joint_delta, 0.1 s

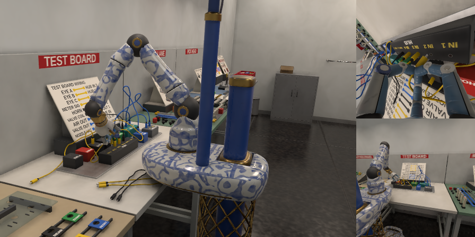R joints -1 36 25 121 -66 67 36, 445 -30 116, 9 -70 -71, 81 47 -35, 1, tips 0 -8 133, 7 3 128, -4 9 134. Torso joints 588. Base. Camera -313 1241 597, 30 -92 -25, -94 -33 5

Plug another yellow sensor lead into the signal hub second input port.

R498504497502495498506499t500511493i492497496m513486487 B500500500
